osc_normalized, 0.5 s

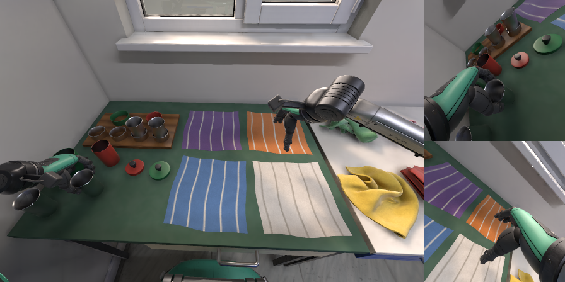R 495 -199 943, 0 0 -100, 100 0 0, 96, tips 15 -12 123, 21 106 124, 4 106 125, -13 107 122, -28 104 102. L 357 409 853, 0 0 -100, -100 0 0, 51, tips 15 -14 124, 23 -80 125, 6 -79 125, -10 -40 60, -21 -40 55. Base. Camera 129 3 1310, 66 3 -75, 4 -100 0

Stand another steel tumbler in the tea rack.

[0.000, 0.000, 0.000, 0.000, 0.000, 0.000, -1.00, 0.000, 0.000, 0.000, 0.000, 0.000, 0.000, 0.000, 0.000, 0.000, 0.000, 0.000, 0.000, 0.000, 0.000, 0.000, 0.019, 0.003, 0.153, 0.000, 0.000, 0.000, 0.26, 0.000, 0.000, 0.000, 0.006, -0.004, 0.001, 0.000, 0.000, 0.000, 0.001, -0.006, -0.010, -0.003, -0.009, -0.013, 0.000, 0.000, 0.000]
